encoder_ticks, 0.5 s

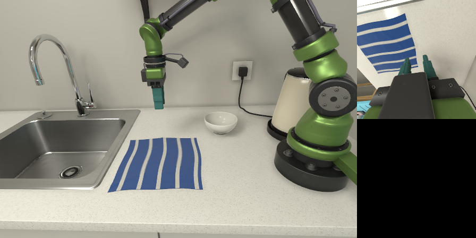R joints 28 28 8 90 -25 73 -40, 422 -170 135, -1 0 -100, 2 -100 0, 34. Camera 314 435 373, 7 -89 -44, -100 -5 -5
2364,2371,2139,3075,1767,2880,1587,34

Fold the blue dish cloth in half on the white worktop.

2305,2514,2139,3007,1779,2784,1678,34
